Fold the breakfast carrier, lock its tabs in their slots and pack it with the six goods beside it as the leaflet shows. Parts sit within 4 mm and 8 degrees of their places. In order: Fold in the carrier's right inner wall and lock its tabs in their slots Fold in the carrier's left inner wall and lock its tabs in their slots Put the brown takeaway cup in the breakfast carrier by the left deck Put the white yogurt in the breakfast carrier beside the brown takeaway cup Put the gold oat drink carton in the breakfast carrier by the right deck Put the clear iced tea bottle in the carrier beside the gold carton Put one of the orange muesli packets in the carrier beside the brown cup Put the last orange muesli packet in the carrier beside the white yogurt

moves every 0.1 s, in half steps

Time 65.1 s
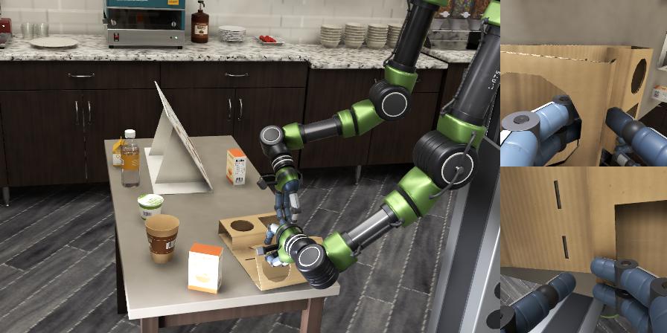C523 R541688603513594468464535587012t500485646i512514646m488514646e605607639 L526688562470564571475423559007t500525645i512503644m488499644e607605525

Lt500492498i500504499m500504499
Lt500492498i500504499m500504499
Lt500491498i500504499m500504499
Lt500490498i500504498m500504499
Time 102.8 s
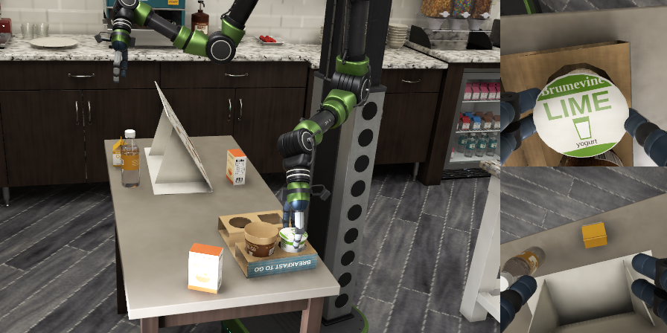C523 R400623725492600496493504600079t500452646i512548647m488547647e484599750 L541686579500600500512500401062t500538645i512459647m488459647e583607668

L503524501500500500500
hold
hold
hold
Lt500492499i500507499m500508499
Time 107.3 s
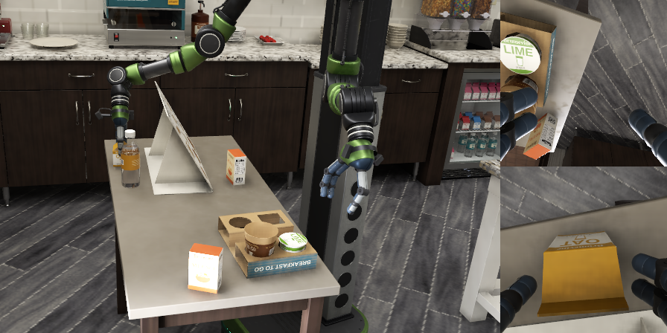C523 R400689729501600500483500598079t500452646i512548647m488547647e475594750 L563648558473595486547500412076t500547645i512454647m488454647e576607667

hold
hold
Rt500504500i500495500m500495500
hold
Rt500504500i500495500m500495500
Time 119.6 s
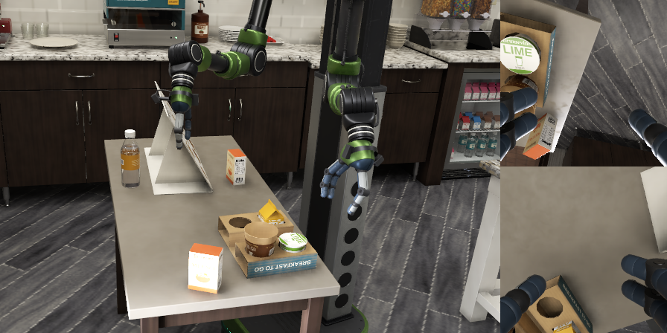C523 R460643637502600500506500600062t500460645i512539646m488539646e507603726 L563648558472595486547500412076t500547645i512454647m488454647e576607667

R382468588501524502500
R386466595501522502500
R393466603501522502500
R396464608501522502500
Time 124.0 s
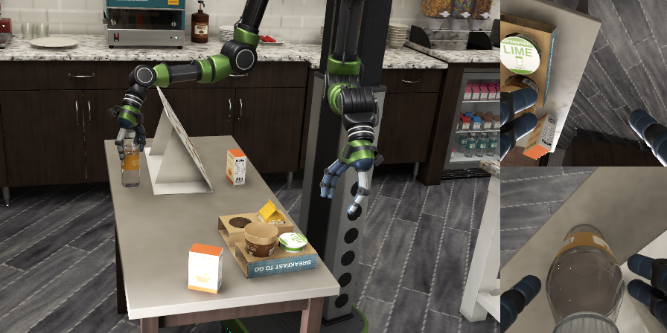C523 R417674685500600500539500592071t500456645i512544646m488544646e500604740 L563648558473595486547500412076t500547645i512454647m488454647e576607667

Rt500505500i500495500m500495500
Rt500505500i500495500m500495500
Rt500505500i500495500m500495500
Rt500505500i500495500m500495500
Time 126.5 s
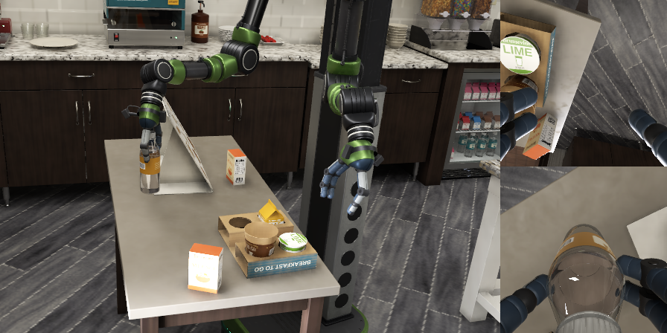C523 R440660646500600500511500599051t500467645i512535647m488534646e501602728 L563648558473595486547500412076t500547645i512454647m488454647e576607667

R603474395500472500500
R609474401499472498500
R619474409499472498500
R626474419497472499500
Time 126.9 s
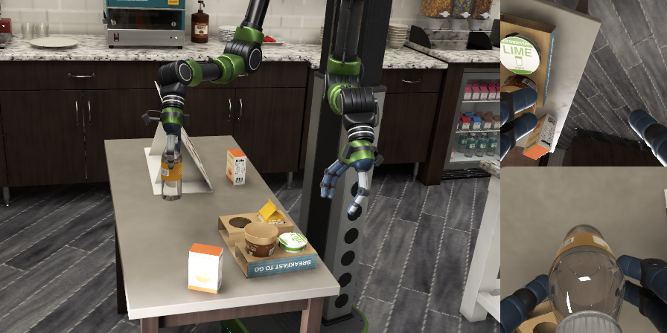C523 R459656629500600500495500600051t500467645i512535647m488534646e503600721 L563648558473595486547500412076t500547645i512454647m488454647e576607667

R631474427497472499500
R635474434499472498500
R639474441499472498500
R641474449500472500500
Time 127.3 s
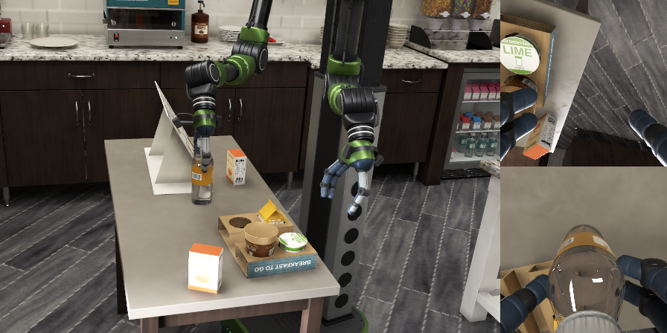C523 R482653617500600500478500598051t500467645i512535647m488534646e508599716 L563648558473595486547500412076t500547645i512454647m488454647e576607667

R640480455500474500500
R637488458499474498500
R615508467499478498500
R579534480
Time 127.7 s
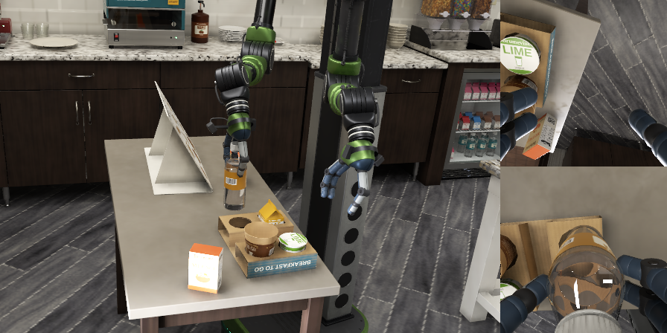C523 R504652610500600500465500594051t500467645i512535647m488534646e514598711 L564648558472595486547500412076t500547645i512454647m488454647e576607667

R541540491500492500500
R518528499
R505510501
hold
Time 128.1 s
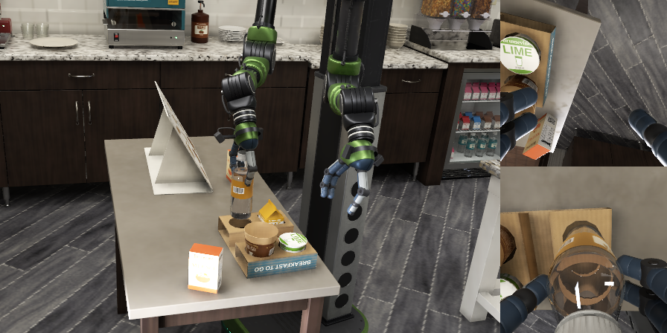C523 R507657609500600501462500593051t500467645i512535647m488534646e516598710 L563648558473595486547500412076t500547645i512454647m488454647e576607667

hold
hold
hold
hold
R502510499
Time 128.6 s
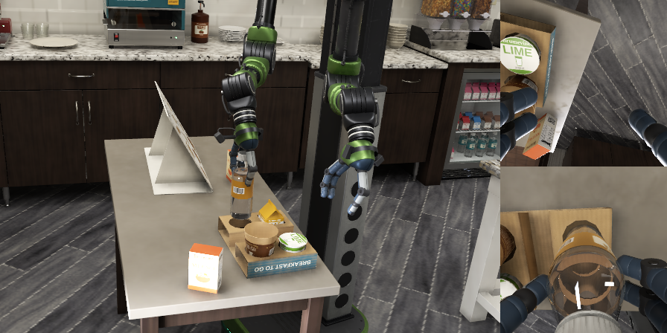C523 R507658609500600501462500593051t500467645i512535647m488534646e516598710 L563648558472595486547500412076t500547645i512454647m488454647e576607667

R502522496
R503534498
R503540501
R501550502
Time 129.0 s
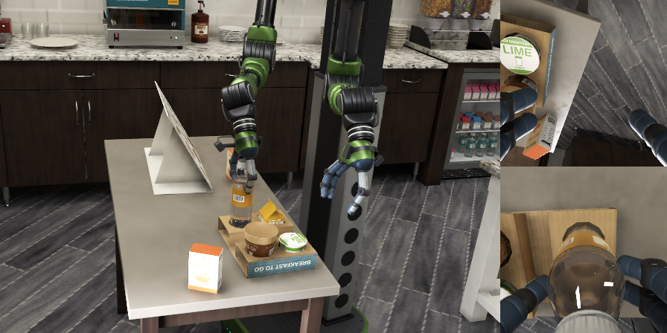C523 R507664608500600501462499593051t500467645i512535647m488534646e516597709 L563648558472595486547500412076t500547645i512454647m488454647e576607667

R501558502
R499554503
R499542503
R499524503
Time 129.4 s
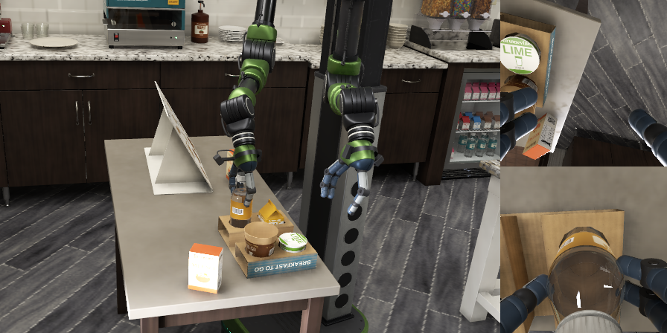C523 R507673608500600501462499593051t500467645i512535647m488534646e515596707 L563648558472595486547500412076t500547645i512454647m488454647e576607667

hold
hold
hold
hold
R503500505
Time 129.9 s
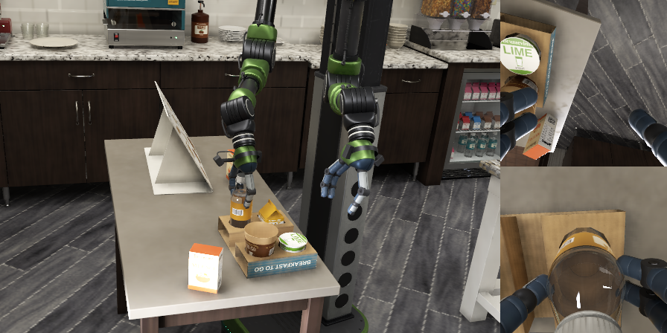C523 R507673608500600500462500593051t500467645i512535647m488534646e515596706 L564648558472595486547500412076t500547645i512454647m488454647e576607667

R504498507
R505500509
R504504507
hold
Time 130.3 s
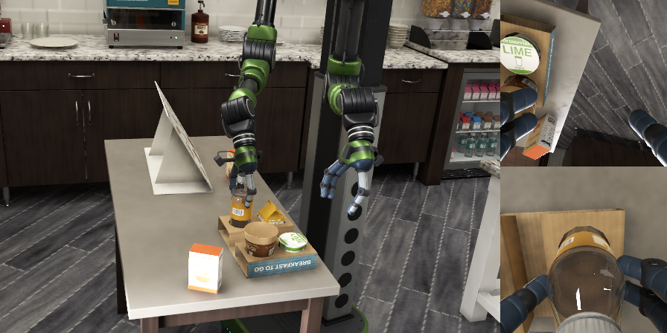C523 R508673608500600500462500593051t500467645i512535647m488534646e516596707 L563648558472595486547500412076t500547645i512454647m488454647e576607667

hold
hold
R501496502
hold
hold
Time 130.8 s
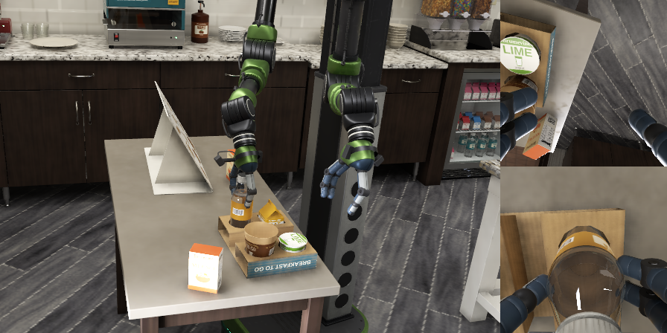C523 R508673608500600501462499593051t500467645i512535647m488534646e516596707 L563648558472595486547500412076t500547645i512454647m488454647e576607667

hold
hold
Rt500523494i500479495m500480495
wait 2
R501498502t500516496i500485497m500486497 Lt500505500i500495500m500496500
Rt500505499i500496499m500496499 Lt500510500i500491500m500491500
Rt500499500i500501500m500501500
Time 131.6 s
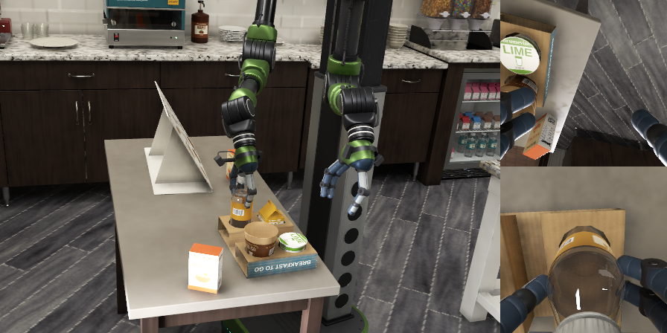C523 R508673608500600501462500593051t500466645i512535647m488534646e516596707 L563648558472595486547500412079t500549645i512452647m488452647e576607667

Rt500498500i500502500m500502500
Rt500497500i500503500m500503500 Lt500502500
Rt500496500i500504500m500504500
Rt500493500i500506500m500506500
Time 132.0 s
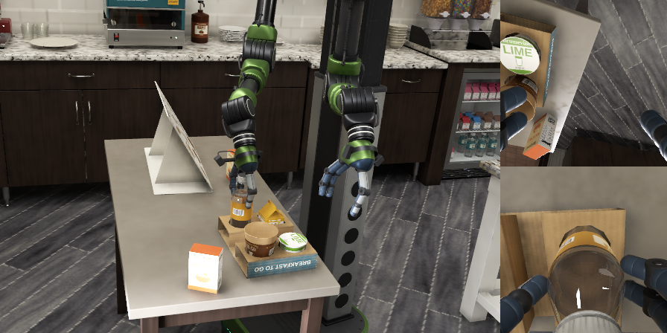C523 R508673608500600501462500593059t500462645i512539646m488538646e516596707 L563648558472595486547500412094t500556645i512446647m488445647e576607667

Rt500494501i500504500
Rm500503500
hold
R500492504 L496498509500496500500
R501470506 L477500529502482499500
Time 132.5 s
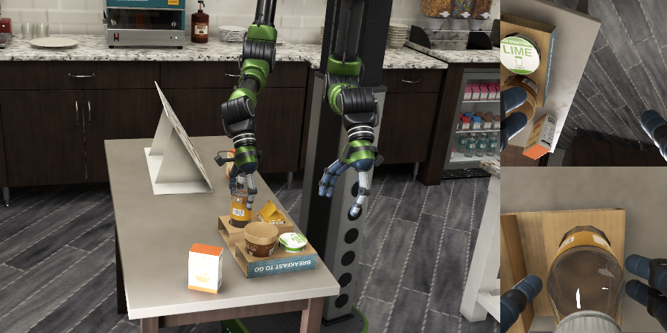C523 R508673608500600501462500593068t500457646i512542646m488542646e516596707 L563648558473595486547500412094t500556645i512446647m488445647e576607668

R499438510 L456502555503464498500
R495400515498502501500 L430506586504446495500
R486380529 L414506607503434498500
R473390562497506502500 L406506618501430502500
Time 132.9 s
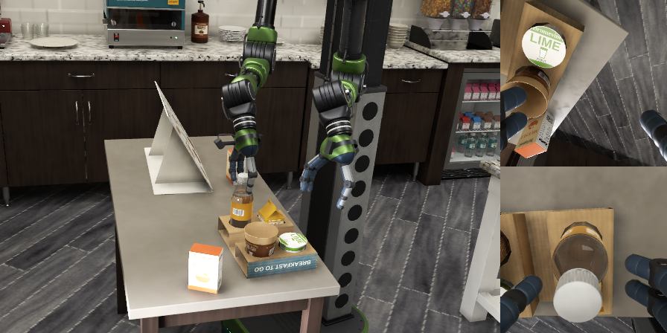C523 R507659610500600500463500593068t500457646i512542646m488542646e516599712 L553649570479596482569502427094t500556645i512445647m488445647e583606674

R458414596496508505500 L406508623499432510500
R446444623495512507500 L408510626496440521500
R439462636495512507500 L412510628493444532500
R435472641495514507500 L417512633499444542500
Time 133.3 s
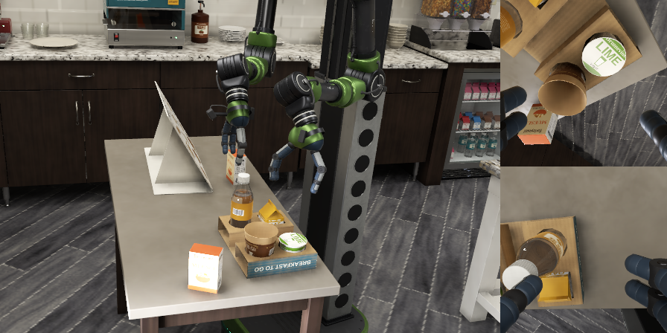C523 R500648625497600497467502595068t500457646i512542646m488542646e517605729 L539650588479594473588506454094t500556645i512445647m488445647e596604674

R435476641495514507500 L424510633508440551500
R435478641495514507500 L432510627519436558500
R437478640495512507500 L441510619529434559500
R438476641496512509500 L447510613535432558500
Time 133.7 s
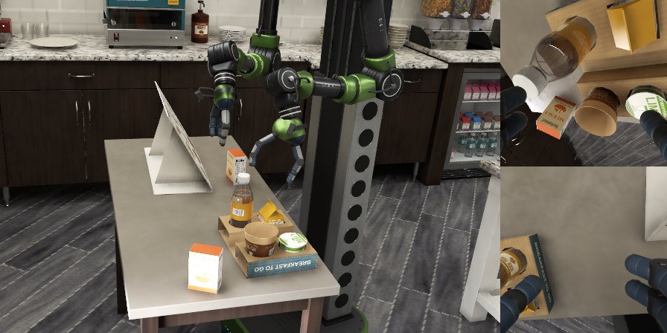C523 R487643651493599493476505597068t500457646i512542646m488542646e522608749 L524652611462586465592538493094t500556645i512445647m488445647e607601670

R438476641496514509500 L452508610541428552500
R436476642496514509500 L455508611548424539500
R436478642495514507500 L459508609554422527500
R435480643495514507500 L459506606560424512500
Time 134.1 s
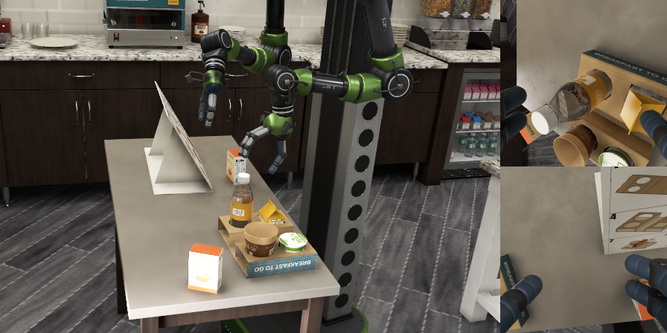C523 R476639675487599490483508598068t500457646i512542646m488542646e532607763 L517654629456583466572555541094t500556645i512445647m488445647e611600665

R434480642496514509500 L462506602563426501500
R433478640496514509500 L463506609565426493500
R433476637496512509500 L462504619562426483500
R434476639496512509500 L464504634553432472500
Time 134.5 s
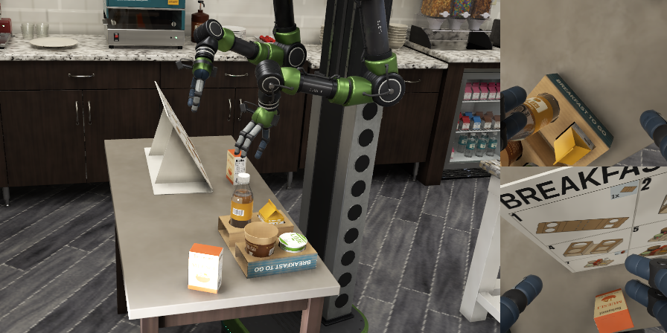C523 R465635698482598488490511599068t500457646i512542646m488542646e545605765 L511655648470593480545532583094t500556645i512445647m488445647e604603660

R437476640494514510500 L465506644544438464500
R435478641496514509500 L469508651534444460500
R437478635495514507500 L474508656528444464500
R442482621497512506500 L477510658520440475500
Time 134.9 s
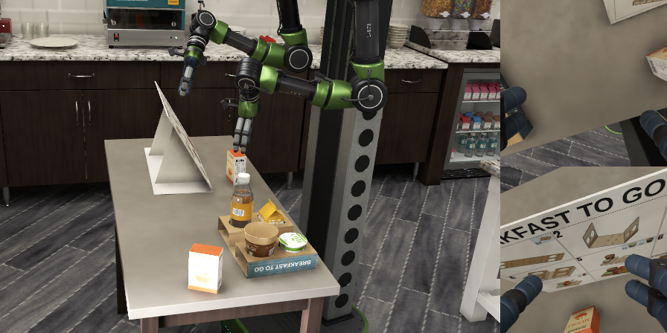C523 R454631721476596485497514599068t500457646i512542646m488542646e549604754 L507657672496600493516508598094t500556645i512445647m488445647e592607654

R455486599497510506500 L482512658516434488500
R474492563 L487520655511428499500
R488496532 L492530643507430505500
L495546604507448508500
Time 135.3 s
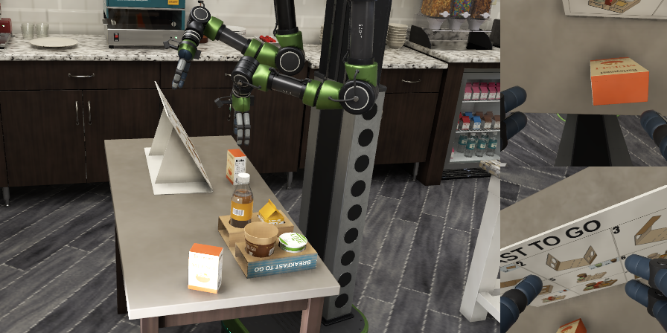C523 R448630734473595485501516599068t500457646i512542646m488542646e545605749 L504661698503600497477503597094t500556645i512445647m488445647e587607650

L497554564505470509500
L497542527505486504500
L497522511
hold
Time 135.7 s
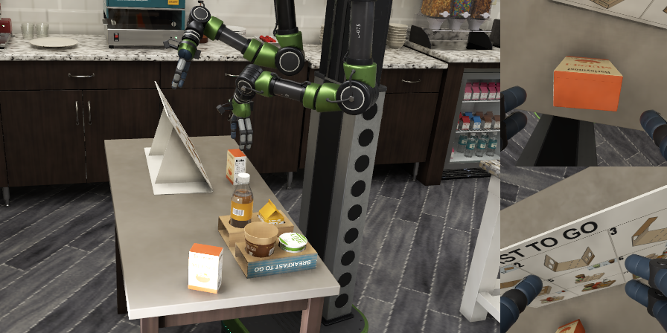C523 R448629734473595485501516599068t500457646i512542646m488542646e544606749 L504668706501600499464501593094t500556645i512445647m488445647e585607649

hold
hold
L502504499
L500528500
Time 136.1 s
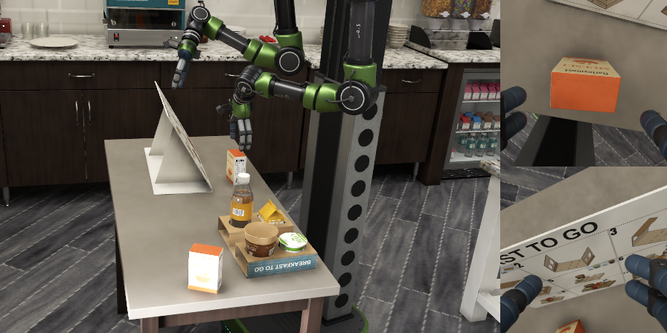C523 R448629734473595485501516599068t500457646i512542646m488542646e544606749 L504668706501600500464500593094t500556645i512445647m488445647e585607649

L498554501499498503500
L497566502
L500564500
L500542500
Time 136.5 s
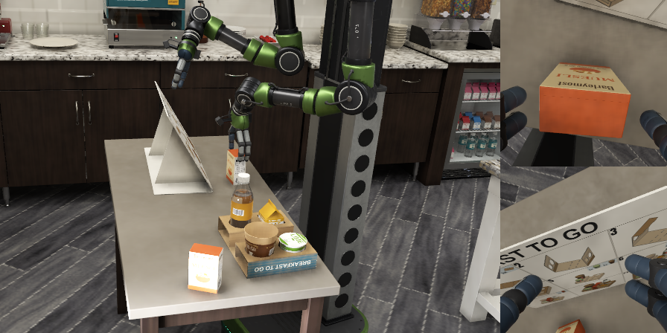C523 R448630734473595485501516599068t500457646i512542646m488542646e544606749 L503679706500600499463500593094t500556645i512445647m488445647e584607650

L503522501
hold
hold
hold
Lt500495500i500504500m500504500
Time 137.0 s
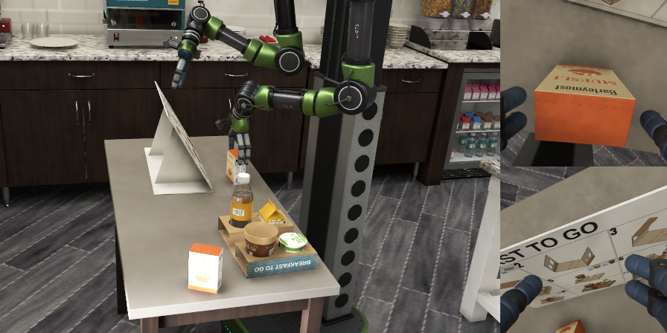C523 R448630734473595485501516599068t500457646i512542646m488542646e544606749 L503681706500600500463500593094t500556645i512445647m488445647e584607650

Lt500494500i500505500m500505500
Li500505500m500505500
Lt500494500i500505500m500505500
Lt500494500i500505500m500505500
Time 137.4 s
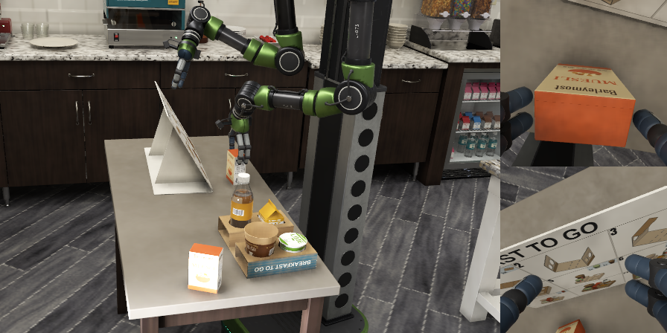C523 R448630734473595485501516599068t500457646i512542646m488542646e544606749 L503681706500600500463500593083t500550645i512450647m488450647e584607650

Lt500494500i500505500m500505500
Lt500494500i500505500m500505500
Lt500495500i500505500m500505500
Lt500495500i500505500m500505500
Lt500499500i500505500m500505500
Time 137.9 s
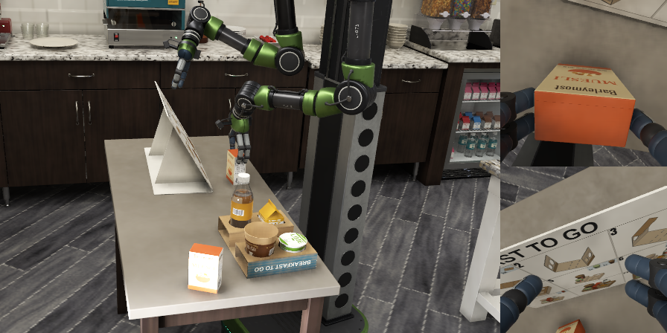C523 R448630734473595485501516599068t500457646i512542646m488542646e544606749 L503681706500600500463500593069t500543645i512457647m488457647e584607650

Lt500495500i500503500m500503500
Lt500487499i500509500m500509500
Lt500479497i500514499m500514499
Lt500479496i500516498m500516498
Lt500479496i500517498m500517498
Li500518498m500518498
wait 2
L502498499
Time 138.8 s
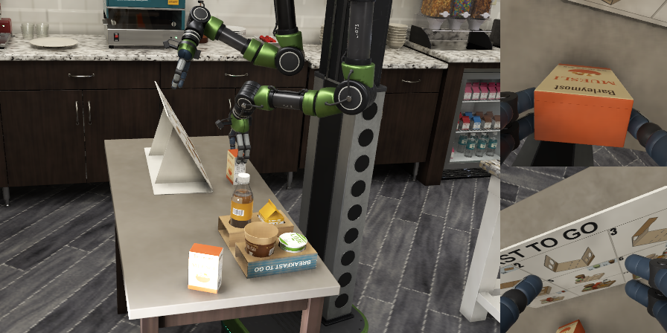C523 R448630734473595485501516599068t500457646i512542646m488542646e544606749 L503681706500600500463500593065t500540645i512458647m488458647e584607650

L500490500
L500474500
L500434500
L500398496500496500500
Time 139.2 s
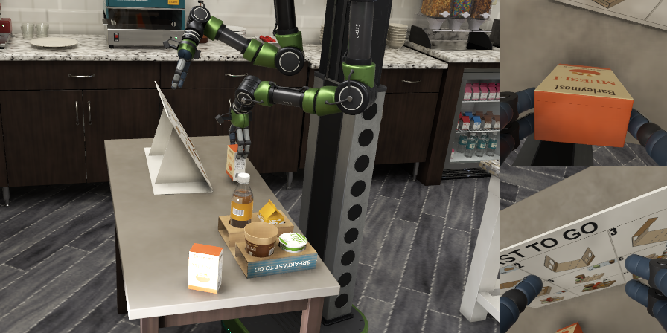C523 R448630734473595485501516599068t500457646i512542646m488542646e544606749 L503674706499600500463500593065t500540645i512458647m488458647e585607650

L498390476500476500500
L496404449499454498500
L501426412499438498500
L508440385500432500500
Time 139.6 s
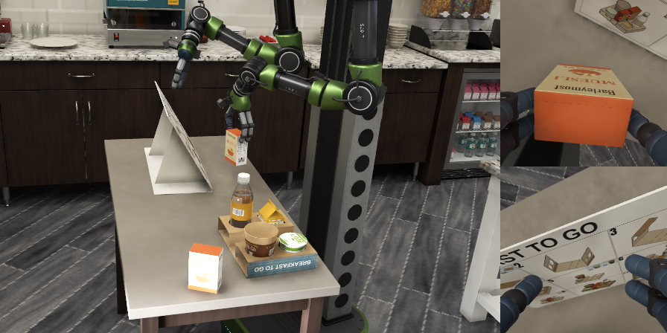C523 R448630734473595485501516599068t500457646i512542646m488542646e544606749 L502658697500600500440500580065t500540645i512458647m488458647e590607648

L516444367500436500500
L520444362500444500500
L522444361498452501500
L522446361497458499500
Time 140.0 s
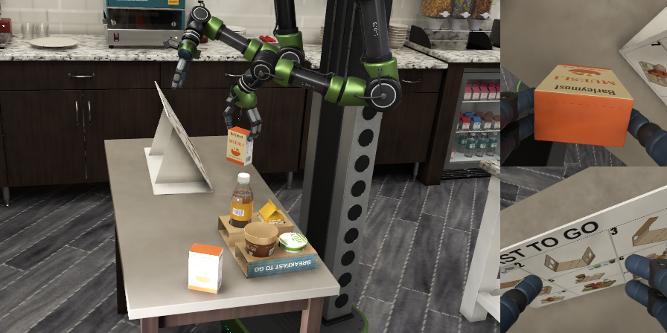C523 R448629734473595485501516599068t500457646i512542646m488542646e544606749 L505649673500600501418499557065t500540645i512458647m488458647e603604649

L520446362497462499500
L519446360497464499500
L515446358497466499500
L512444355497466499500
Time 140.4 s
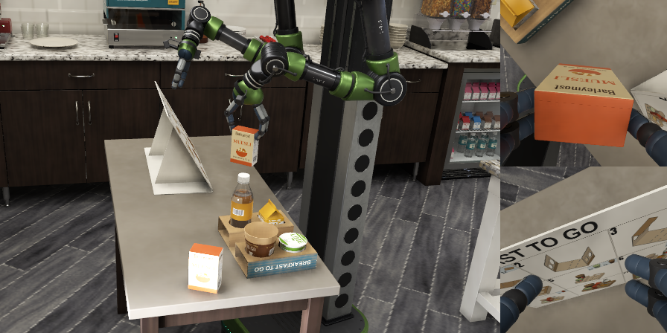C523 R448629734473595485501516599068t500457646i512542646m488542646e544606749 L508640650500600501407500538065t500540645i512458647m488458647e607602660

L511444353497466499500
L512444352497466499500
L511446353497464499500
L512446355497460499500
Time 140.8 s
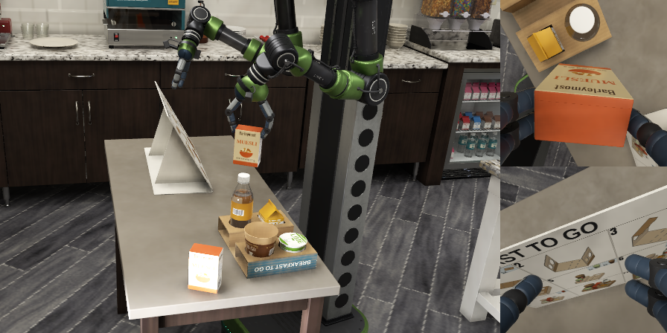C523 R448629734473595485501516599068t500457646i512542646m488542646e544606749 L509630625500600501402500518065t500540645i512458647m488458647e595605667

L512450355497456499500
L511454353497450499500
L516472355499440498500
L522498365499434498500
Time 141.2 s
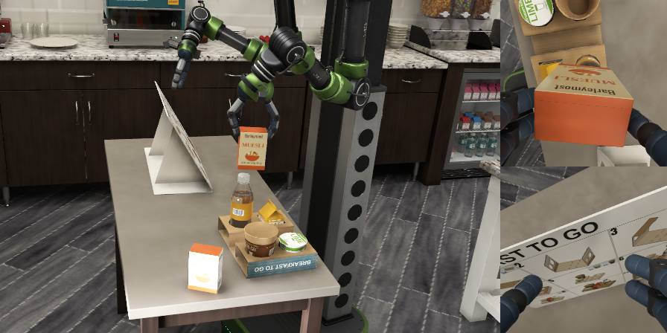C523 R448630734473595485501516599068t500457646i512542646m488542646e544606749 L511624604500600501400500491065t500540645i512458647m488458647e581608661

L520542406497448499500
L514584448497468499500
L510614481
L506626494
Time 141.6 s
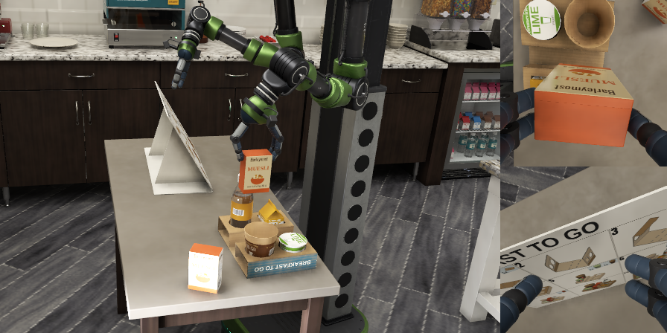C523 R448629734473595485501515599068t500457646i512542646m488542646e544606749 L514638591500600501405501468065t500540645i512458647m488458647e580608661

L503632501
L501630502
L501616502
L501594502
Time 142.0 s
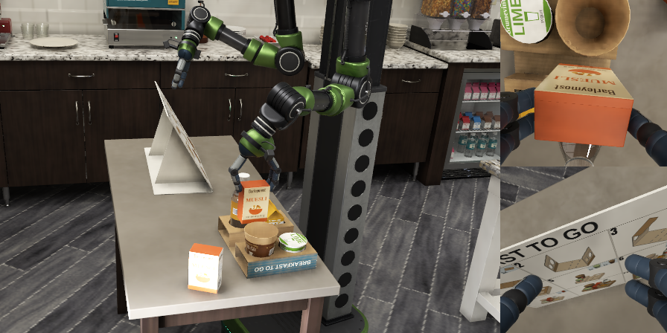C523 R448630734473595485501515599068t500457646i512542646m488542646e544606749 L514659591501600501405501468065t500540645i512458647m488458647e583607664

L501560502
hold
hold
hold
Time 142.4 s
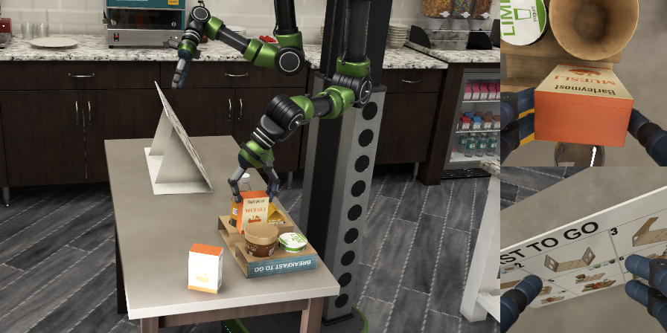C523 R448629734473595485501515599068t500457646i512542646m488542646e544606749 L514664591500600500405500468065t500540645i512458647m488458647e583607665

hold
L499512498
L498524497500498500500
L498536497
L501542497
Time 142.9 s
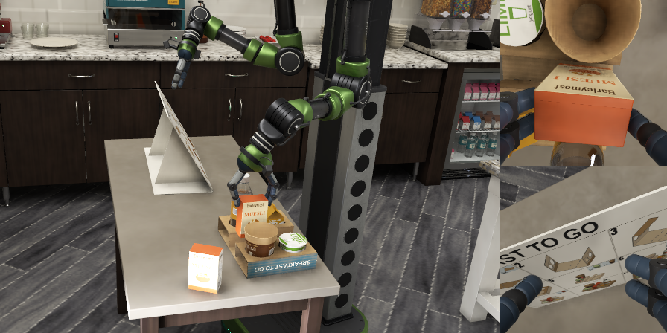C523 R448629734473595485501515599068t500457646i512542646m488542646e544606749 L513668591501600500406501467065t500540645i512458647m488458647e583607664

L503552501
L502560503
L502556503
L501544502
